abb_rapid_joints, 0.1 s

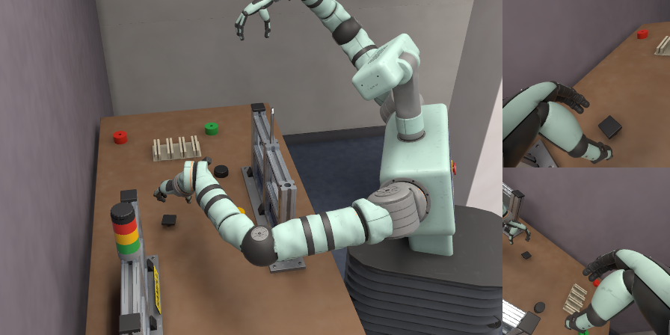R joints 123 72 -54 73 141 -121 62, 555 -246 502, -5 11 -99, 95 33 -1, 59, tips 6 4 104, 17 75 106, 3 75 106. L joints 83 46 -57 78 80 -64 77, 698 91 134, 0 -41 -91, -100 -2 1, 61, tips 12 -3 105, 17 -76 105, 3 -76 105. Torso joints 149. Base. Camera 176 1263 1142, 20 -79 -58, -97 -25 0
T_ROB_R: MoveAbsJ [123.5,72.1,-53.9,73.4,140.9,-120.5,61.7], vmax, fine, tool0;
T_ROB_R: g_MoveTo 58.8;
T_ROB_R: Set_thumb [6.2,3.9,104.0];
T_ROB_R: Set_index [17.4,75.2,105.9];
T_ROB_R: Set_middle [3.3,75.4,105.5];
T_ROB_L: MoveAbsJ [82.9,46.4,-56.7,77.9,80.4,-63.7,77.0], vmax, fine, tool0;
T_ROB_L: g_MoveTo 60.8;
T_ROB_L: Set_thumb [12.3,-2.5,104.6];
T_ROB_L: Set_index [17.4,-76.0,105.3];
T_ROB_L: Set_middle [3.2,-75.8,105.0];
Set_torso [149.0];
Set_base [0.0,0.0,0.0];

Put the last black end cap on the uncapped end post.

T_ROB_R: MoveAbsJ [123.5,72.1,-53.9,73.5,141.0,-120.5,61.7], vmax, fine, tool0;
T_ROB_R: g_MoveTo 58.7;
T_ROB_R: Set_thumb [6.2,3.1,103.8];
T_ROB_R: Set_index [17.3,75.6,105.8];
T_ROB_R: Set_middle [3.5,75.5,105.4];
T_ROB_L: MoveAbsJ [81.4,39.2,-57.7,70.1,68.9,-58.8,86.6], vmax, fine, tool0;
T_ROB_L: g_MoveTo 61.0;
T_ROB_L: Set_thumb [12.5,-2.2,104.6];
T_ROB_L: Set_index [17.5,-76.8,105.6];
T_ROB_L: Set_middle [3.2,-76.3,105.2];
